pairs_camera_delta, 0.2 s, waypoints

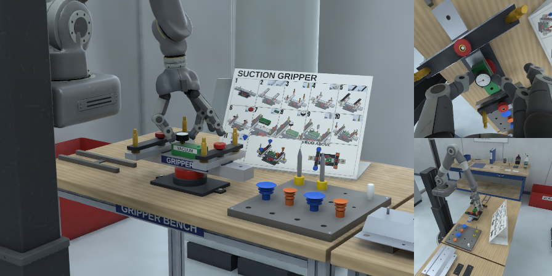R -66 -14 1822, 8 96 25, 94 -16 30, 35, tips 0 -30 176, 30 95 176, 0 28 178, -30 98 176. Base. Camera 555, -1 -97 -24

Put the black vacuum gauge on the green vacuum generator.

position x=+0 y=-5 z=-2 rotation rx=+0.8 ry=-18.8 rz=-5.3 grip=+3 thumb thumb_x=+0 thumb_y=-2 thumb_z=+0 index index_x=+0 index_y=+0 index_z=+0 middle middle_x=+0 middle_y=+1 middle_z=+0 ring ring_x=+0 ring_y=+0 ring_z=+0 | base forward=+0 left=+0 turn_left=+0.0
